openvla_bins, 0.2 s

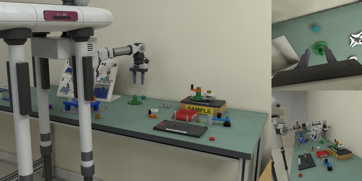R 19 -55 1989, -1 98 21, 88 10 -46, 46. Base. Camera 500, 1 -98 -21

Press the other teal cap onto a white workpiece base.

142 131 145 128 128 128 106 128 128 128
